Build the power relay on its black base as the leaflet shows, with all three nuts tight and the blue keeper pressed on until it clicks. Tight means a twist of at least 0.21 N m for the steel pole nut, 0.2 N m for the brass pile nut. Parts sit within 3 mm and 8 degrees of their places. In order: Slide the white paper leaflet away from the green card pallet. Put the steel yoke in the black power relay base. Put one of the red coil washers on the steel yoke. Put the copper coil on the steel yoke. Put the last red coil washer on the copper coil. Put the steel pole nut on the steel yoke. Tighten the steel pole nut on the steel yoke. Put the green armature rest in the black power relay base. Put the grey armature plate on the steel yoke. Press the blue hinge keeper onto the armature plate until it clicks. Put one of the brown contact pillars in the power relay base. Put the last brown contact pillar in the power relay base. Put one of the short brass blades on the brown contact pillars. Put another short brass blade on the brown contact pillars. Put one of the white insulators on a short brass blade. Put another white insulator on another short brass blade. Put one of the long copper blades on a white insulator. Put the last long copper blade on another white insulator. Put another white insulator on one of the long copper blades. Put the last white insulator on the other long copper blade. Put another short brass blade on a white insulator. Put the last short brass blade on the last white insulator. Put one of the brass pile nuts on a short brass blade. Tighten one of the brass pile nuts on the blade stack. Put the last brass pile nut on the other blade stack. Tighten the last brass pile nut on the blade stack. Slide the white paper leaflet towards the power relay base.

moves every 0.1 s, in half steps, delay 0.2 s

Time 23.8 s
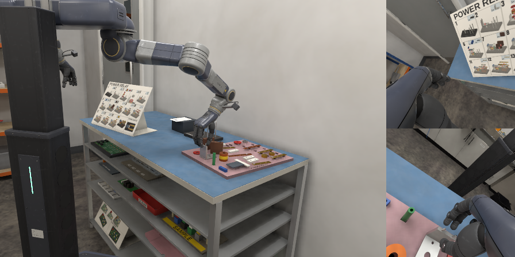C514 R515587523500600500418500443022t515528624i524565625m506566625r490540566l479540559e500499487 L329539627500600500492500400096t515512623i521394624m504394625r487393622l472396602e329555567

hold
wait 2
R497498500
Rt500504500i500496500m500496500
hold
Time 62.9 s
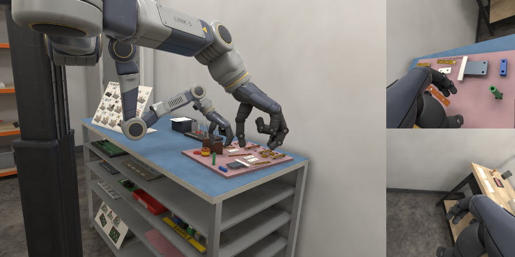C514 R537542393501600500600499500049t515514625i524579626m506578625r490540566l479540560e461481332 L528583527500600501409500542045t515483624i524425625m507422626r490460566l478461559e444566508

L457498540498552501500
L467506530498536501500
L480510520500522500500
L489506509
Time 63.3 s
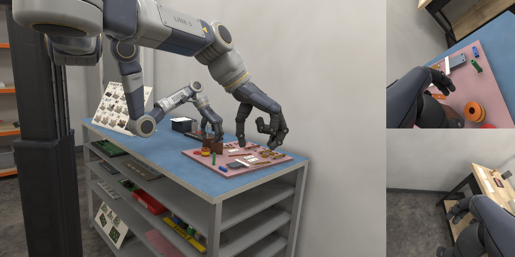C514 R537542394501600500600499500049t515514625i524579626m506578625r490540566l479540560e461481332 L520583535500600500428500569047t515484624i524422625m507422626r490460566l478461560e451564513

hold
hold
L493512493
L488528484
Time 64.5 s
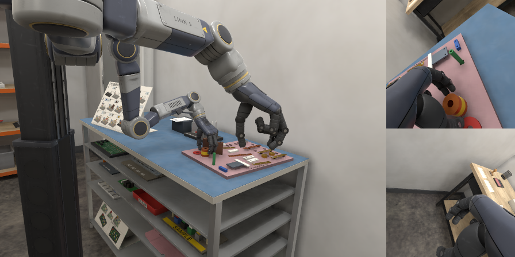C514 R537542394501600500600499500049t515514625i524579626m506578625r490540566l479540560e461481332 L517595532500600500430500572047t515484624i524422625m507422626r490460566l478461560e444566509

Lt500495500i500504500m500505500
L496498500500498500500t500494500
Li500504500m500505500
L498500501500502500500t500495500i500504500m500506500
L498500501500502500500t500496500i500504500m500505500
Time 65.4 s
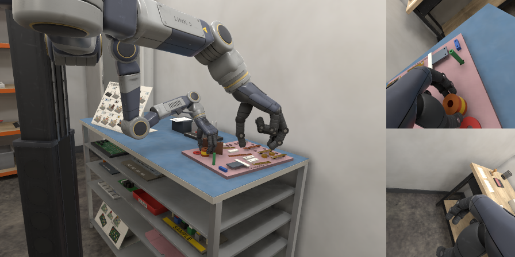C514 R537542393501600500600499500049t515514625i524579626m506578625r490540566l479540560e461481332 L517595532500600500430500571031t515476625i524431625m507430626r490460566l478461560e444566509

Lt500498499i500502499m500502499
Lt501490498i500503499m499505498r500500499l500500499
Lt501483497i499505499m499508498r500500497l501500497
Lt501486497m500507498
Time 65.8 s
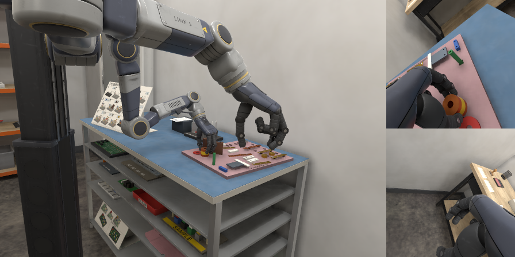C514 R537542393501600500600499500049t515514625i524579626m506578625r490540566l479540560e461481332 L516595532500600500431500572030t515477624i524433625m507431625r490460566l478461560e444566509

Li499506499m500507498r500500497
Lr500500497l501499497
Lt501487497m500508497
Lr500500497
Lt500486497i499506498r500500497l500500498
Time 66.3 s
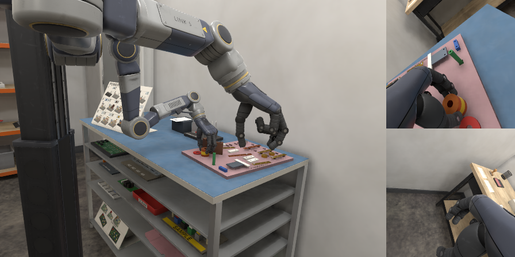C514 R537542393501600500600499500049t515514625i524579626m506578625r490540566l479540560e461481332 L516595532500600500431500572028t515475624i524433626m506431626r490460562l479460556e444566509

L498496501l500500498
L498478501500498500500r500499497l500500498
L498454504500496500500t501485496l500499498
L491436513500492500500i499506498
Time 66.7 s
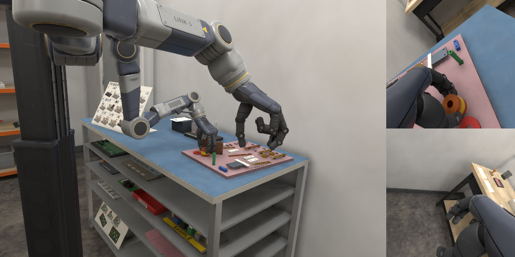C514 R537542394501600500600499500049t515514625i524579626m506578625r490540566l479540560e461481332 L516593532500600500430500572027t515475624i524434625m506431625r490460558l479460553e444566510

L483428525500488500500t501483495i499507498m500509497r499499499
L471436544500484500500r499499499l500499499
L461450561498482501500
L451470572498480501500r500499499
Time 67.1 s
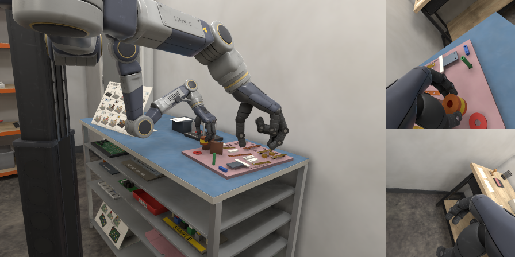C514 R537542393501600500600499500049t515514625i524579626m506578625r490540566l479540560e461481332 L513579538500600501424500565027t515474624i524434625m507431625r490458557l479459551e449565512

L447484577500478500500
L448492578500478500500
L452496581500478500500e501496531
L460500582500476500500
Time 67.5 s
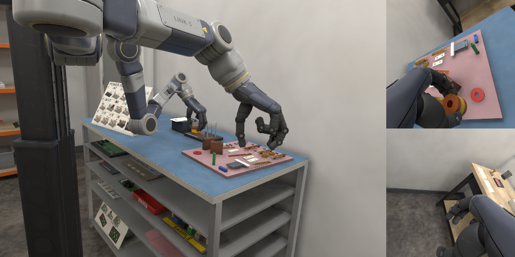C514 R537542394501600500600499500049t515514625i524579626m506578625r490540566l479540560e461481332 L501574557500600500413500550027t515474624i524434625m507431625r490457556l478458551e451564517

L468500584501476502500
L479500587501476502500
L491500589500476500500
L502498592502476499500
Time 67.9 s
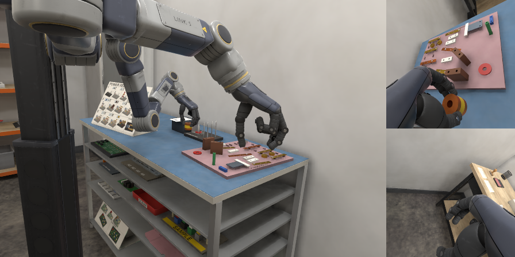C514 R537542394501600500600499500049t515514625i524579626m506578625r490540566l479540560e461481332 L496575574500600499406500535027t515474624i524434625m507431625r490457556l478458551e454562525

L513494591503476501500
L524494586501478502500
L534496583502480499500
L536496582502480499500
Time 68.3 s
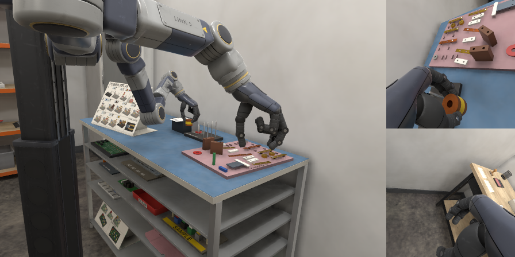C514 R537542394501600500600499500049t515514625i524579626m506578625r490540566l479540560e461481332 L500575596499600499401500516027t515474624i524434625m507431625r490457556l478458551e459556537

L536496579502480499500
L536500574503484501500
L533504567503488501500
L527508549502492499500
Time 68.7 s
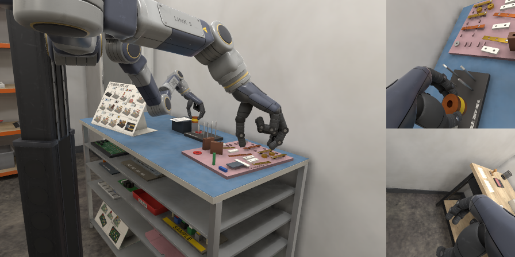C514 R537542394501600500600499500049t515514625i524579626m506578625r490540566l479540560e461481332 L507575612499600499400499504027t515474624i524434625m507431625r490457556l478458551e464547547

L517510530
L509506513
hold
hold
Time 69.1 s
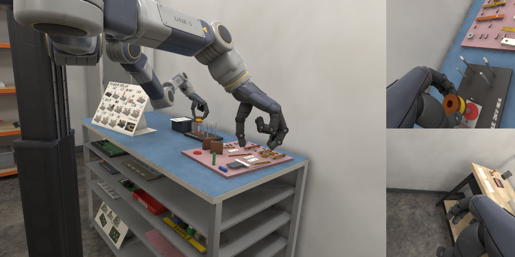C514 R537542394501600500600499500049t515514625i524579626m506578625r490540566l479540560e461481332 L512577620499600499400500501027t515474624i524434625m507431625r490457556l478458551e466542553

L498496497
hold
hold
Lt502483495m499510496
L498496497
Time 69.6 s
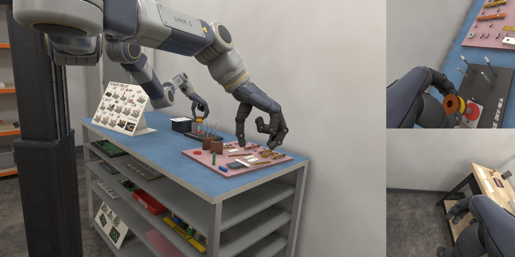C514 R537542394501600499600499500049t515514625i524579626m506578625r490540566l479540560e461481332 L512577620500600499400500501027t515474624i524434625m507431625r490457556l478458551e466542553

hold
L498498497
hold
hold
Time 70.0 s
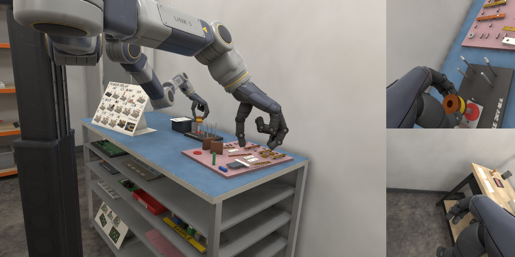C514 R537542394501600500600499500049t515514625i524579626m506578625r490540566l479540560e461481332 L512577620500600499400500501027t516474624i524434625m506431625r490457556l478458551e466542552

L497502495504498500500
L496506493509498499500
L497506495
L496504498
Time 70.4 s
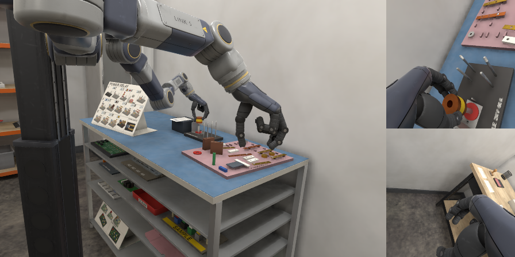C514 R537542394501600499600499500049t515514625i524579626m506578625r490540566l479540560e461481332 L511578619500600502400500500027t516474624i524434625m506431625r490457556l478458551e465544550

hold
hold
Lt500483496
hold
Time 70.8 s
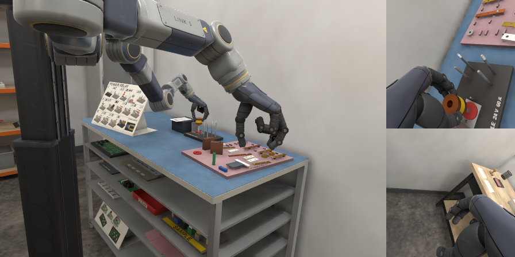C514 R537542394501600499600499500049t515514625i524579626m506578625r490540566l479540560e461481332 L511579619500600503400500500027t516474624i524434625m506431625r490457556l478458551e465545550

hold
L498498501501502502500
L499500503
L498504501
L497508499
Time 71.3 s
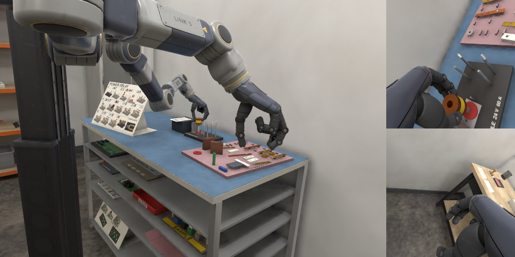C514 R537542394501600500600499500049t515514625i524579626m506578625r490540566l479540560e461481332 L511579619499600504400499501027t515474624i524434625m506431625r490457556l478458551e465544550

L496510498
L498508497
L499508498
L499508498
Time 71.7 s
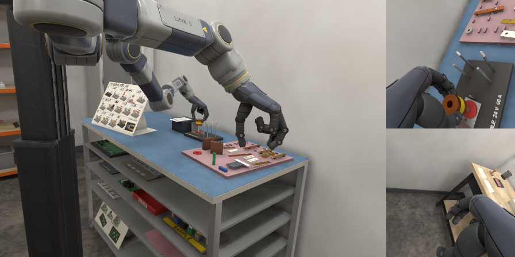C514 R537542394501600500600499500049t515514625i524579626m506578625r490540566l479540560e461481332 L511582619499600503400499501027t515474624i524434625m506431625r490457556l478458551e465545550

L497508499
L497508499
L497508499
L497508499
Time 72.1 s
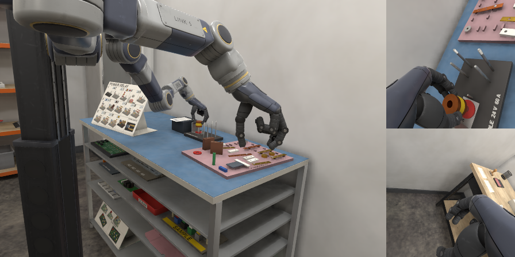C514 R537542394501600500600499500049t515514625i524579626m506578625r490540566l479540560e461481332 L511584619499600503400499501027t515474624i524434625m506431625r490457556l478458551e464545550

L497508499
L499510498
L499510498
L496508498
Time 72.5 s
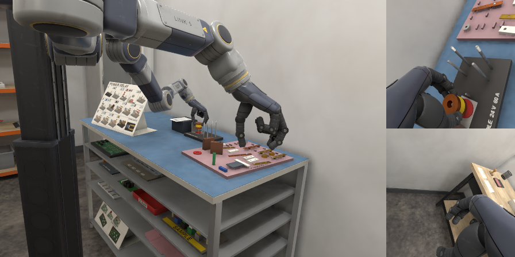C514 R537542394501600500600499500049t515514625i524579626m506578625r490540566l479540560e461481332 L511586619499600503400499501027t515474624i524434625m506431625r490457556l478458551e464546549

L496508498
L497508499
L497508499
L497508499
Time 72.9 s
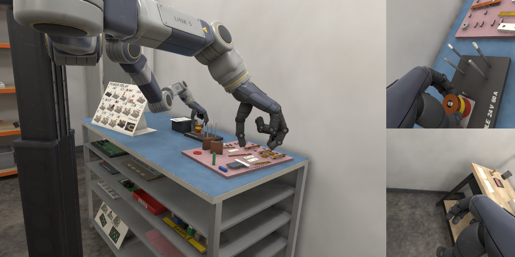C514 R537542394501600500600499500049t515514625i524579626m506578625r490540566l479540560e461481332 L511589619499600503400499501027t515474624i524434625m506431625r490457556l478458551e464546549

L497508499
L497508499
hold
L497498499
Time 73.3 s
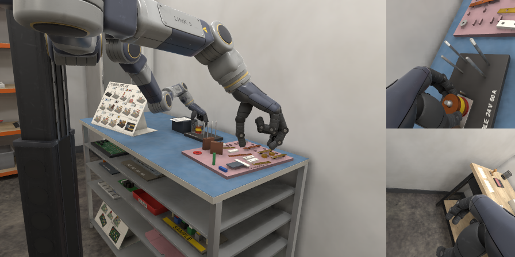C514 R537542394501600500600499500049t515514625i524579626m506578625r490540566l479540560e461481332 L511591619499600504400499501027t515474624i524434625m506431625r490457556l478458551e463546549

hold
hold
hold
hold
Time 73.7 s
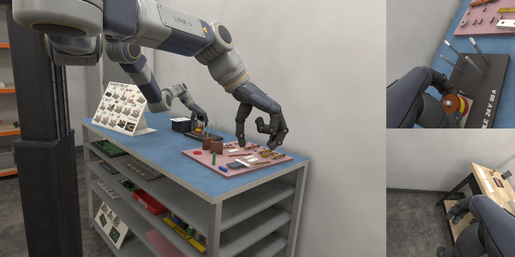C514 R537542394501600500600499500049t515514625i524579626m506578625r490540566l479540560e461481332 L511591619499600503400499501027t515474624i524434625m506431625r490457556l478458551e463546549

hold
L497496499t500485496i499506499
Lt500493499i499503500m500504499
Lt500501500i500499500m500499500
Lt500502500i500498500m500498500
Lt500503500i500497500m500497500
Lt500504500i500497500m500497500
Lt500508500i500492500m500492500r500502502l500501501
Lm500495500r500502506l501502506
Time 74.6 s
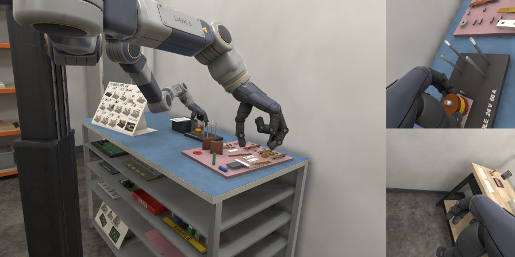C514 R537542394501600500600499500049t515514625i524579626m506578625r490540566l479540560e461481332 L511591619499600504400499500033t515477624i524430625m506428626r490457556l478458551e463546549

Lr500500505l500501504
Li500498500r500501504l500501503
L499494498i500499500r500500502l501502503
L499478498r500500502l501502503
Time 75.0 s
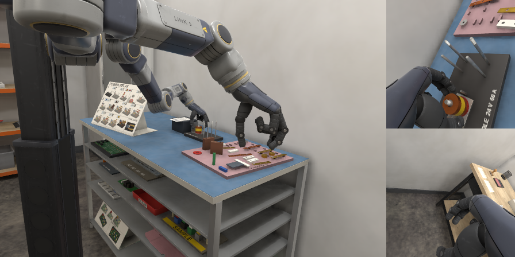C514 R537542394501600500600499500049t515514625i524579626m506578625r490540566l479540560e461481332 L511591619499600504400499500046t515484624i524423625m506422626r490459561l478460555e463546549

L499456498r500500502
L499432491498510501500r500500502
L500420478497520502500r500500502l500500501
L498428449496532500500r500500502
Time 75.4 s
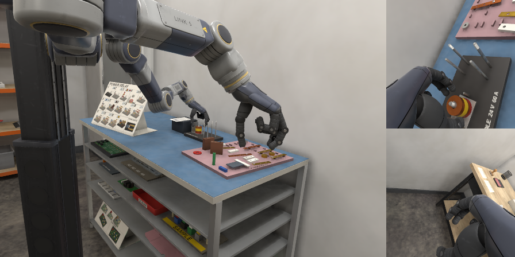C514 R537542394501600500600499500049t515514625i524579626m506578625r490540566l479540560e461481332 L511584619499600503400499502047t515484624i524423625m506422626r490459564l479462558e464545550

L497446417494546499500l500499501
L496472398494554502500l500499501
L497492395492556503500
L497500414492548503500
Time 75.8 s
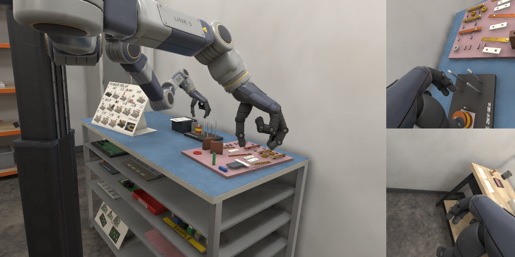C514 R537542394501600499600499500049t515514625i524579626m506578625r490540566l479540560e461481332 L511570606500600501404499530047t515484624i524422625m506422626r490459566l479461559e466546548

L498500435495538503500
L499502443497532502500e467514504
L499502443496532500500e437514521
L499502435494538502500e436506529
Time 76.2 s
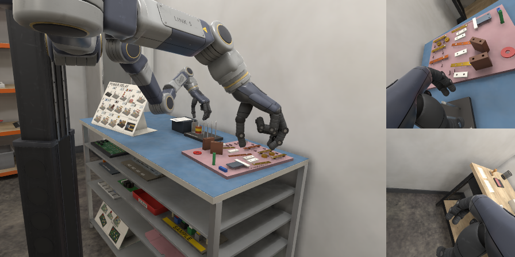C514 R538542394501600500600499500049t515514625i524579626m506578625r490540566l479540560e461481332 L511570588497600499420498560047t515484624i524422625m506422626r490459566l479461560e463549546

L501500423495544503500e446498530
L503502415495550503500e456490531
L504504405493556504500e467484530
L501508397494556506500e482484524
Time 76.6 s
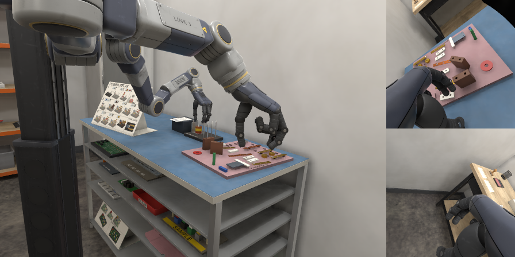C514 R537542394501600500600499500049t515514625i524579626m506578625r490540566l479540560e461481332 L511570570493600498447498585047t515484624i524422625m506422626r490459566l479461560e450549552

L499514394496554505500e494488516
L500522403496550505500e501488513
L498532423498540504500e504488514
L498538449497528502500e503486512
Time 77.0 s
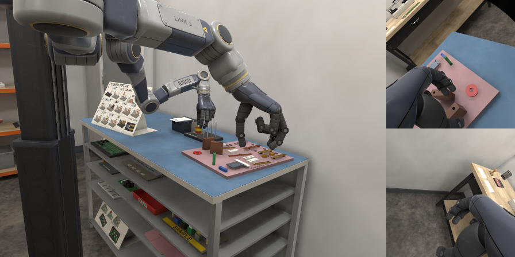C514 R537542394501600500600499500049t515514625i524579626m506578625r490540566l479540560e461481332 L511573550489599499481499598047t515484624i524422625m506422626r490459566l479461560e448546556

L498536475498518501500e501486513
L499526491498510501500e500490512
L498512497e502496506
hold
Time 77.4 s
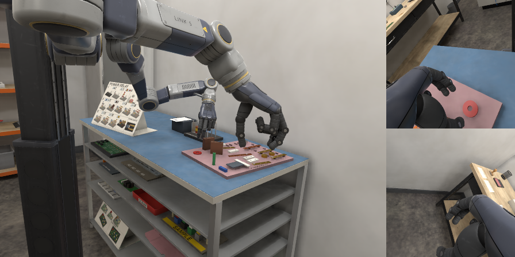C514 R537542394501600500600499500049t515514625i524579626m506578625r490540566l479540560e461481332 L511581541486599501501499600047t515484624i524422625m506422626r490459566l479461560e448544559

hold
hold
Lt500503501i499496501m500505498
Lt500511501i497486501m499520487
Lt500521500i495479500m499529471
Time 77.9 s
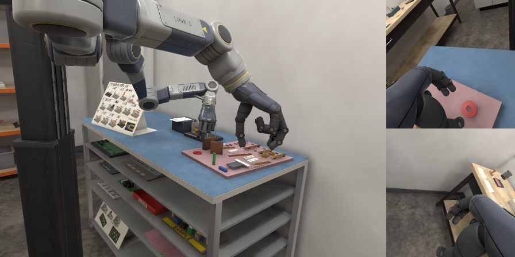C514 R537542394501600500600499500049t515514625i524579626m506578625r490540566l479540560e461481332 L511582541486599500502500600047t515485625i524422626m506423625r490459566l479461560e448544559

Lt500524498i493479498m500528457
Lt500518497i494485497m501515463
hold
Lm501501492
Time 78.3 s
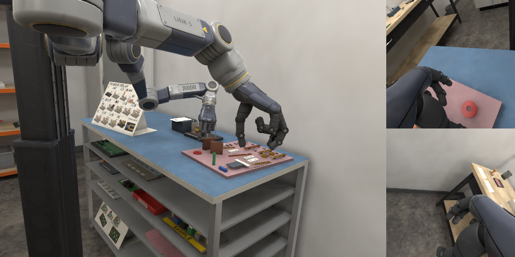C514 R537542394501600500600499500049t515514625i524579626m506578625r490540566l479540560e461481332 L511582541486599500502500600067t515509624i517398625m506456583r490459566l479461560e448544559

Lm500500497
hold
hold
hold
hold
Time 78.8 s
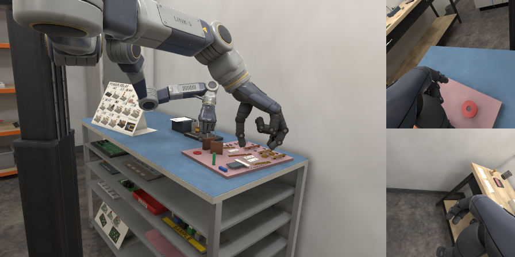C514 R537542394501600500600499500049t515514625i524579626m506578625r490540566l479540560e461481332 L511582541486599500502500600072t515512623i515395624m506456574r490459566l479461560e448544559

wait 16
L493508500t500496501i500504501
L489520498t500485501i499515501e489500502
L485530495t500483499i499517498e484498505
L485538495t500485494i500514494e485504498
L487546494t500488487i501513483e489510490
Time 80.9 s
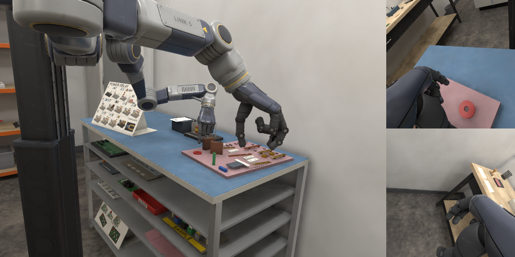C514 R537542394501600500600499500049t515514625i524579626m506578625r490540566l479540560e461481332 L509586540486599501502500600052t515500624i515408625m506456574r490459566l479461560e446544559

L491548496t501489485i501509485
L493546497t501493497i500503498
L496540498t500499498i500500497
L497530499t499499499i500502499
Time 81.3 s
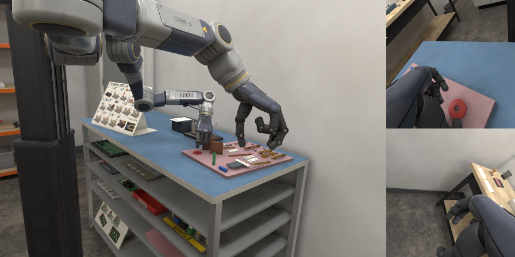C514 R537542394501600500600499500049t515514625i524579626m506578625r490540566l479540560e461481332 L507596539486599500502500600032t516485610i516421610m506456574r490459566l479461560e444546557

L497522499t499495496i501507495m500500498r500500498l500500498
L497512499t500490496i501509497m500500497r500500497l501500497
Lt500502501i500499500m500501500r500500501l501500500
Lt501503498i500496500m500500502r500500502l500500502
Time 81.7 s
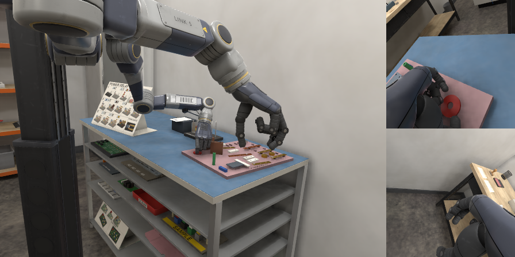C514 R537542394501600500600499500049t515514625i524579626m506578625r490540566l479540560e461481332 L507602539486599500502500600025t515481609i516427608m506456573r490459564l479461558e444547556

Li499494500m500500502l500500502
hold
hold
hold
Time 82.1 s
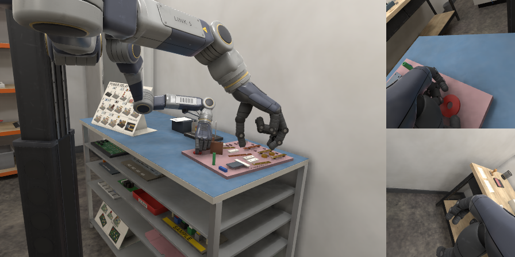C514 R537542394501600500600499500049t515514625i524579626m506578625r490540566l479540560e461481332 L507602539486599500502500600030t516484607i516422608m506456574r490459566l479461559e444547556

L498500501
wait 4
L499502498
L497504499
L498504501
L498502501
